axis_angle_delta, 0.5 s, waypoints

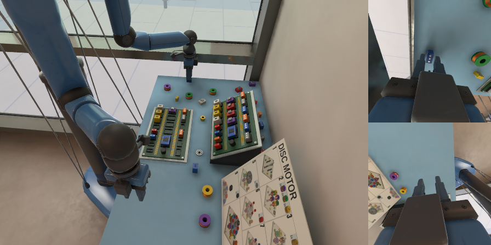R 323 -418 189, 0 0 -100, -100 1 0, 30. L 333 387 38, 0 -1 -100, 5 -100 1, 25. Base. Camera 513 -674 761, -14 69 -72, 98 19 0

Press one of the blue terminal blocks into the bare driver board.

right position: 0.0 0.0 0.0; rotation: -0.45 0.84 -0.32 0.1
left position: 0.0 0.0 -1.4; rotation: 0.84 -0.54 -0.08 0.2
base: 0.0 0.0 0.0
